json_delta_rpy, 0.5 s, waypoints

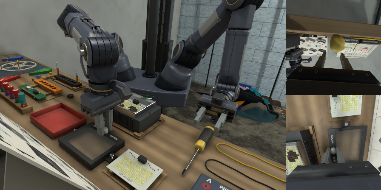R 579 48 832, 0 -1 -100, 94 -34 0, 19. L 493 323 866, 96 -26 -11, 26 96 1, 46. Base. Camera 978 285 1163, -86 -27 -43, -32 94 5

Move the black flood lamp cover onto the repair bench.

{"right": {"position": {"x": -0.1, "y": 0.7, "z": -0.8}, "grip": 0.30}, "left": {"position": {"x": 0.3, "y": 0.3, "z": 0.0}}}
